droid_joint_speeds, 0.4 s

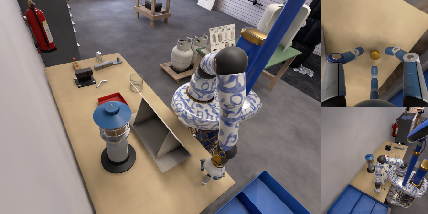R joints -54 50 19 118 -49 19 23, 194 364 34, 1 0 -100, 0 100 0, 59, tips 0 -38 147, 32 18 146, -32 18 146. Torso joints 592. Base. Camera 616 558 839, -35 -61 -71, -91 40 10

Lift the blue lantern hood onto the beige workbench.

[0.17, -0.23, 0.21, 0.09, 0.15, 0.19, -0.14, 0.50, 0.000, 0.000, 0.000, 0.000, 0.000, 0.000, 0.000, 0.000, 0.000, 0.000, 0.000, 0.000, 0.000]
